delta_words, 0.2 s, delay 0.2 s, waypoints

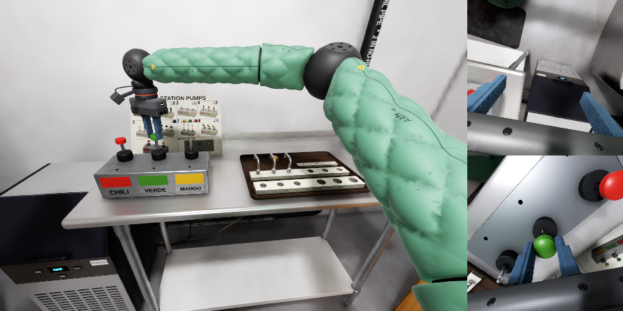R -265 224 578, 0 100 0, -91 0 42, 30. L -551 142 277, 0 100 0, -99 0 -10, 110. Base. Head -6 27. Camera 1343, 0 46 89, 100 -1 0

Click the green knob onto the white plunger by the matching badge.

R down 9 cw 1 close 30 L right 0 tipaway 0 B500500500 E501500
